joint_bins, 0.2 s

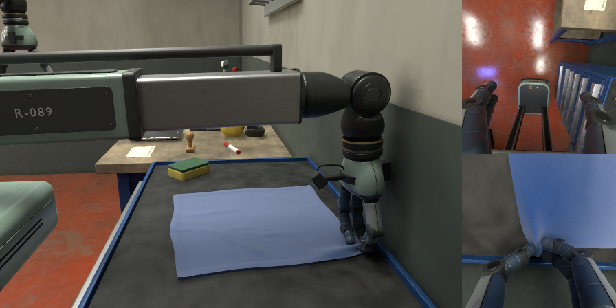R joints 86 91 198 0 -87 -93, 90 -805 19, 0 -7 -100, 99 11 -1, 8, tips 0 -15 146, 12 11 146, -12 10 147. L joints -22 111 226 0 -111 112, 610 -53 242, 0 0 -100, 0 -100 0, 126, tips 0 75 145, 12 -74 147, -12 -74 147. Torso joints 706. Camera -450 -571 335, 96 -4 -29, -4 -100 -2

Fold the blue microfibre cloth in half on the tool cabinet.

128 128 128 128 128 128 0 128 131 128 128 126 127 128 127 128 128 128 128 128 128 128 255 128 128 128 128 128 128 128 128 128 128
